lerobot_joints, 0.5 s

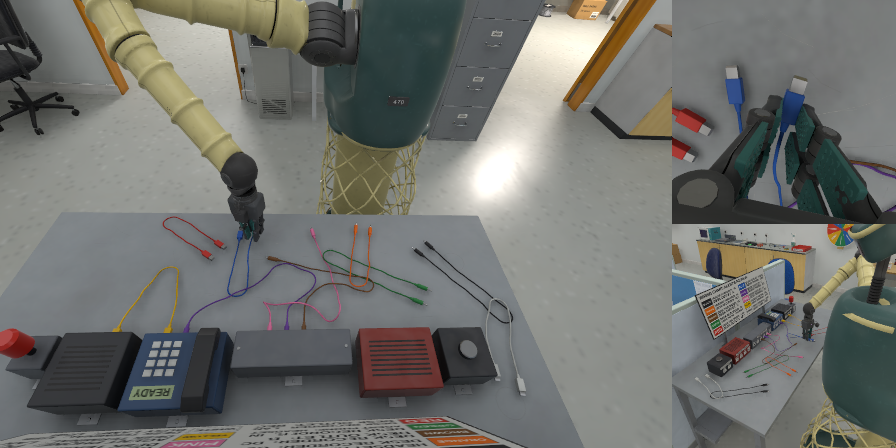R joints 143 67 2 133 -102 -50 -108, 459 -418 879, 0 0 -100, 29 96 0, 15. Torso joints 732. Base. Camera 1024 -234 1593, -64 7 -77, 3 100 6
{"j1.pos": 143.0, "j2.pos": 66.7, "j3.pos": 2.0, "j4.pos": 132.9, "j5.pos": -101.8, "j6.pos": -50.4, "j7.pos": -107.8, "grip.pos": 13, "t1.pos": 731.7, "forward.pos": 0.0, "left.pos": 0.0, "turn_left.pos": 0.0}

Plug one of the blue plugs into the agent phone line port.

{"j1.pos": 139.7, "j2.pos": 64.6, "j3.pos": 9.6, "j4.pos": 131.6, "j5.pos": -96.9, "j6.pos": -52.6, "j7.pos": -86.0, "grip.pos": 0, "t1.pos": 731.1, "forward.pos": 0.0, "left.pos": 0.0, "turn_left.pos": 0.0}
